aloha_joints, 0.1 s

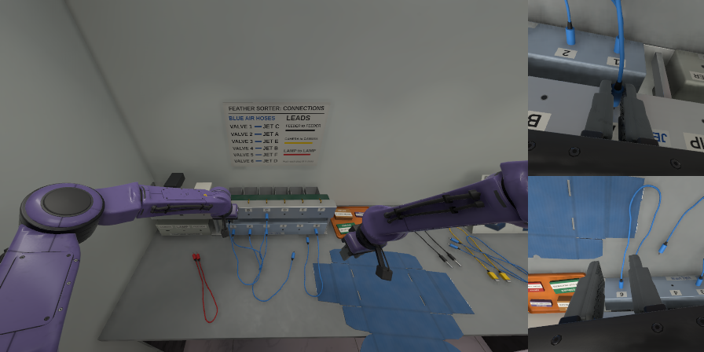R joints 158 12 -3 129 -16 -23 7, 426 -275 243, 17 3 -99, -18 98 0, 30. L joints 109 24 45 88 -78 -51 79, 618 148 173, 38 0 -93, 0 100 0, 13. Torso joints 838. Base. Head 0 38. Camera 136 0 786, 79 0 -62, 0 -100 0
[1.910, 0.422, 0.784, 1.534, -1.362, -0.888, 1.377, 0.14, 2.761, 0.214, -0.045, 2.254, -0.275, -0.403, 0.124, 0.32, 0.838, 0.000, 0.000, 0.000, 0.000, 0.665]

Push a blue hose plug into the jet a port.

[1.902, 0.421, 0.791, 1.523, -1.361, -0.893, 1.374, 0.00, 2.760, 0.214, -0.045, 2.253, -0.275, -0.402, 0.124, 0.32, 0.838, 0.000, 0.000, 0.000, -0.001, 0.664]
